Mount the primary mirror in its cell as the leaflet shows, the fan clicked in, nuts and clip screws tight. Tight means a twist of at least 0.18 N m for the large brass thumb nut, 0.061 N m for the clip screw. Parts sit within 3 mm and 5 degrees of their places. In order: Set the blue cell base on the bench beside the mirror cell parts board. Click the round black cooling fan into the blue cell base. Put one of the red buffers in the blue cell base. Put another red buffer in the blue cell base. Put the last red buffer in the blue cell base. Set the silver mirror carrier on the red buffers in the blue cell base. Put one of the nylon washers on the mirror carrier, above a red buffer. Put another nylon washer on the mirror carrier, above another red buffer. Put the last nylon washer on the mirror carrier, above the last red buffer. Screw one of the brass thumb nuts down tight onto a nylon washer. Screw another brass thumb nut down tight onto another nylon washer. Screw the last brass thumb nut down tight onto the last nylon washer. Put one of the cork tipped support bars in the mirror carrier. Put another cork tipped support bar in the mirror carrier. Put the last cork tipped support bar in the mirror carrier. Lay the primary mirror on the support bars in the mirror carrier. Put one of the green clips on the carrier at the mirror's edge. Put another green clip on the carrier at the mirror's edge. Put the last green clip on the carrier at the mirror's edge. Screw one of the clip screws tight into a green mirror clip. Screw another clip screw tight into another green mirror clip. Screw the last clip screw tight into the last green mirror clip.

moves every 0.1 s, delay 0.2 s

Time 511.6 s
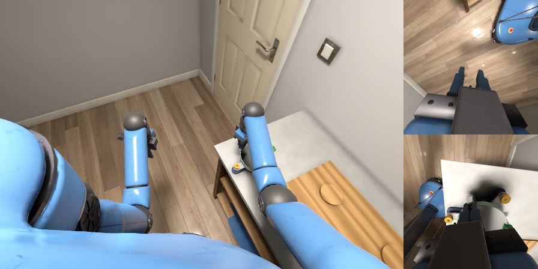C556 R545696363500600500587500549007e550638283 L442695352503600503479504402030e449656274

R500499500500555500500
R500499500500555500500
R500499500500556500500
R500499500500556500500
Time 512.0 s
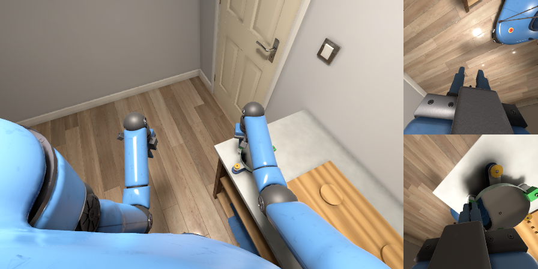C556 R545696363500600500594500467007e550638283 L442695352503600503479504402030e449656274

R500499500500556500500
R500499500500555500500
R501499500500555500500
R501498500500556500500
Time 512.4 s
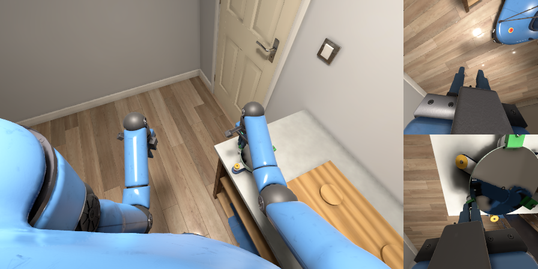C556 R545696363500600500546500411007e550637283 L442695352503600503479504402030e449656274

R500498500500556499500
R500498500500556499500
R500498500501556500500
R500498500501555500500
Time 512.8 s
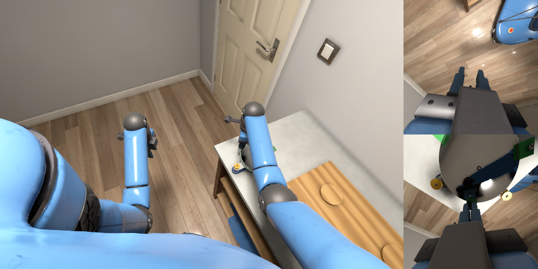C556 R545696363500600499464499407007e550637283 L442695352503600503479504402030e449656273

R500498500500552500514
R500498500500532500509
R500498500500511500500
hold
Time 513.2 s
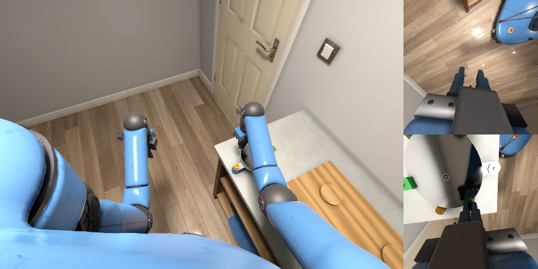C556 R545696363500600499405499469007e550637283 L442695352503600503479504402030e449656274

hold
hold
hold
hold
R500499499500476500500
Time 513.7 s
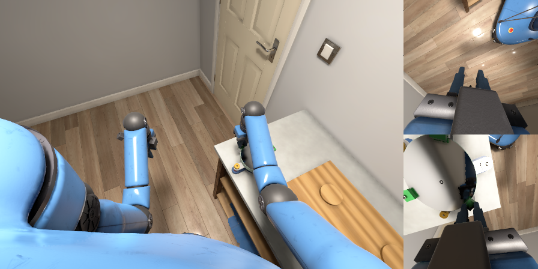C556 R545695363500600500404500473016e550637284 L442695352503600503479504402030e449656274

R500498499500452500500
R500499500500445500500
R500499500500445500500
R500499500500445500500
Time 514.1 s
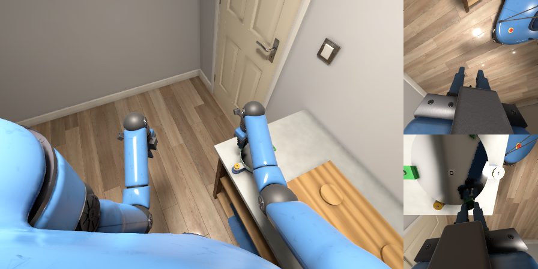C556 R545695363500600499426500433016e550637284 L442695352503600503479504402030e449656274

R500500500500444500500
R500500500500444500500
R500499500500445500500
R500499500500445500500
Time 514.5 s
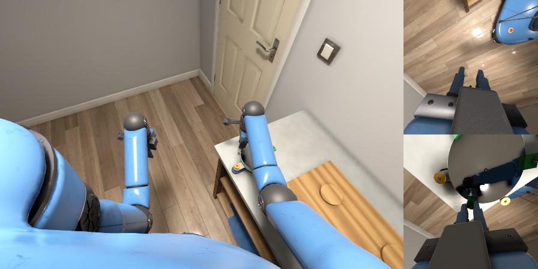C556 R545695363500600500513500401016e550637284 L442695352503600503479504402030e449656274

R500500499500444500500
R500500499500444500500
R500500500500444500500
R500500500500445500500
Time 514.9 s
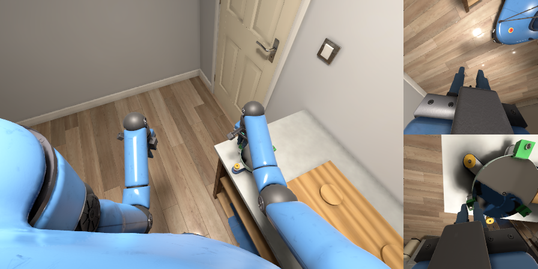C556 R545695363500600500583500444016e550638283 L442695352503600503479504402030e449656274

R500500500500445500500
R500500500500445500500
R500499500500444500500
R500499500500444500500
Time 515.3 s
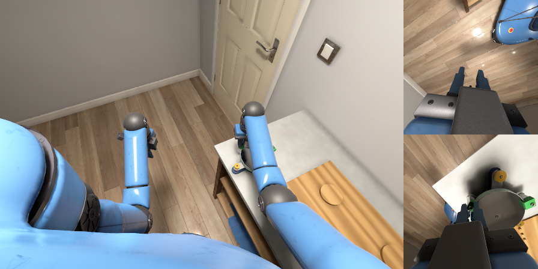C556 R545695363500600500597500525016e550638283 L442695352503600503479504402030e449656274

R500500500500445500500
R500500500500445500500
R500499500500444500500
R500499499500444500500
